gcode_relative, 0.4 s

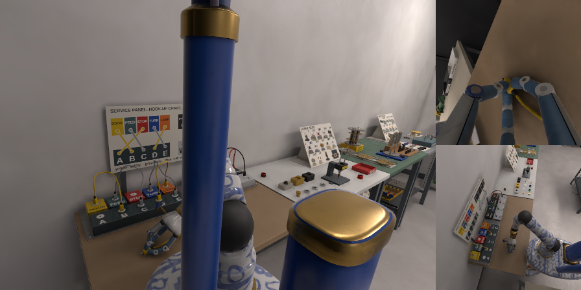R 380 73 18, 2 80 -60, -1 -60 -80, 8, tips 0 -8 145, 13 5 146, -13 5 146. Base. Camera -272 291 611, 76 -57 -30, -58 -81 6

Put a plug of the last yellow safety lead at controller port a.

G91 G1 X4.2 Y3.0 Z37.8 A-4.2 B-2.6 C1.2 S0.0
M100 (thumb) 0.0 -0.6 0.9
